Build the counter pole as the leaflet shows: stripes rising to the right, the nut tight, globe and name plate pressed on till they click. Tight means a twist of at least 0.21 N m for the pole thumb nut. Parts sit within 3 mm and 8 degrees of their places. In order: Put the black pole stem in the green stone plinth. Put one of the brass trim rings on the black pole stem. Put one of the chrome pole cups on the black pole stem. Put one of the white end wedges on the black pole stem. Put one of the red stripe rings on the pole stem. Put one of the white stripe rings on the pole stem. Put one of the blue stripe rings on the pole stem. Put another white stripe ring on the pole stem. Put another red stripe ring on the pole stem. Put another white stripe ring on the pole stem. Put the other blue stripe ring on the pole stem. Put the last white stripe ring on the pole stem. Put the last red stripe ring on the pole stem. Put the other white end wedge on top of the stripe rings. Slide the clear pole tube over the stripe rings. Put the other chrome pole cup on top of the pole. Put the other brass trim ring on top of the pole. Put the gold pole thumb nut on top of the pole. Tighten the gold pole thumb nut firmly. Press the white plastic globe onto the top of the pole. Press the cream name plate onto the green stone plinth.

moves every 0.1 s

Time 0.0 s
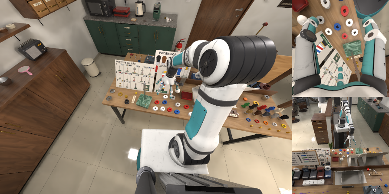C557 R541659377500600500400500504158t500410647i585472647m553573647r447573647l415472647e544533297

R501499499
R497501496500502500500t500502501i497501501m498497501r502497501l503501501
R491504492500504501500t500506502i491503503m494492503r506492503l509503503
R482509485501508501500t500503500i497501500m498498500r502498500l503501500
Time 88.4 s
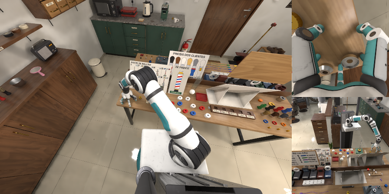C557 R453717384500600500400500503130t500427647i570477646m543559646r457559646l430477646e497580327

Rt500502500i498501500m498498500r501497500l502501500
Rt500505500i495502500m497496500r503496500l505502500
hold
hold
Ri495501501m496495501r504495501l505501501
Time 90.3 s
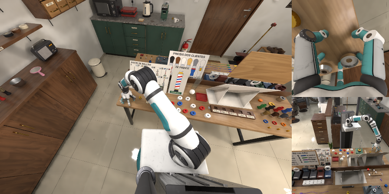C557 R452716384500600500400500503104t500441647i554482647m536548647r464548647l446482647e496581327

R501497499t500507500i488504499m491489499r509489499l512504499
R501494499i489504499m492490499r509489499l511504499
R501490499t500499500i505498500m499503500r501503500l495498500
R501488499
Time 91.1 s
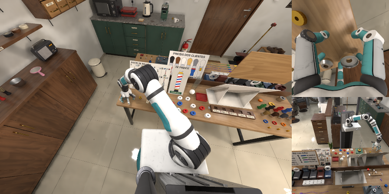C557 R452710384500600500400500503103t500443647i554482646m535549647r465549647l446482646e498577326

Rm498500500r503500499
Rm497499500r503499499
hold
Rm497498500r504498500
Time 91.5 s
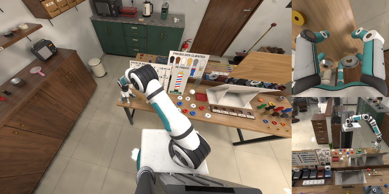C557 R452710384500600500400500503103t500443647i554482646m535549647r465549646l446482646e498577325

R501498499
R504492499m496497500r504497500
R509485499
R517473500500498501500m495497499
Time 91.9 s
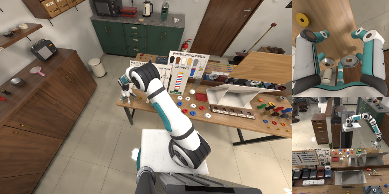C557 R455706384500600500400500503101t500443647i554482646m535548647r465548646l446482646e499574325

R526465500r504498500
R533459500500497500500m495497499r504498500
R536458498500497500500m496498500
R537457498500497500500r505498500
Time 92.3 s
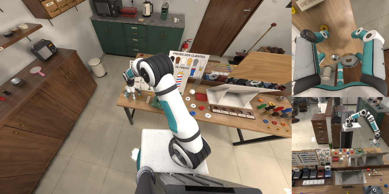C557 R468689384499600501400499499100t500443647i554482646m535546646r465547646l445482646e508560320

R537457499499497499500
R537457499499496499500m495499500
R537457499500496500500
R537457499500497500500r505499500
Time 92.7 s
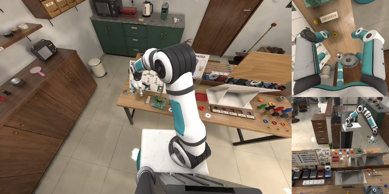C557 R484671384499600500400499493099t500443647i554482646m535546646r465546646l445482646e520547313

R537457499500497499500
R537457498499497499500
R537457498499497500500m494500500r506499500
R537457499500497500500
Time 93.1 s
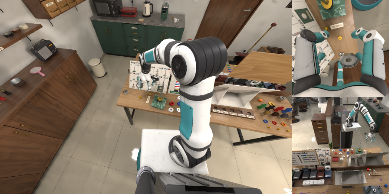C557 R499653384499600500401499489099t500443647i554482646m535546646r465546647l445482646e530538303

R537457499500497499500
R538459499500497499500
R539462500500497500500
R543470499499496500500m494499500
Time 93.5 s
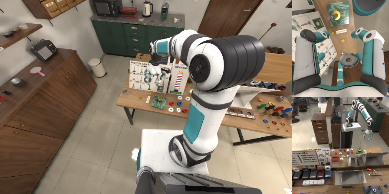C557 R515637384499600500401499484100t500443647i554482646m535547647r465546647l445482646e538533294

R547479499499496500500
R551491499500497499500
R553499499500497499500r507499500
R547502498m493499500
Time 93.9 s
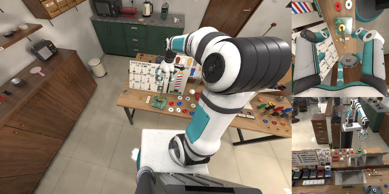C557 R537634384500600500402500479100t500443647i554482646m535547647r466546647l445482646e543531290

R538504498500498500500
R524506498
R512507498
R504505499
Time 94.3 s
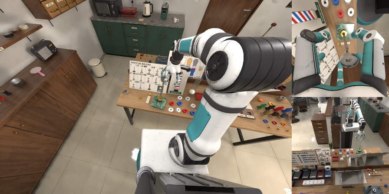C557 R545637383500600499403499478100t500443647i554482646m535547647r466547647l445482646e546531291

R501503499
Rm493498499
Rr507500499
Rm492498499
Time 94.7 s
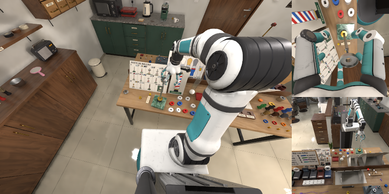C557 R545638384500600500403500478100t500443647i554482646m534546647r465547647l445482646e546531291

hold
Rr508499499
hold
hold
R501503498
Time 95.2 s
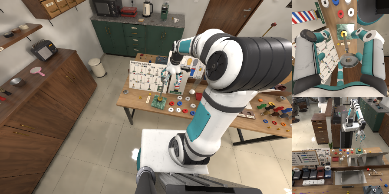C557 R545638384500600500403500478100t500443647i554482646m534546647r465547646l445482646e546531291

R500508498m493499499
R500516498501500500500
R500522499r509498500
R501526499
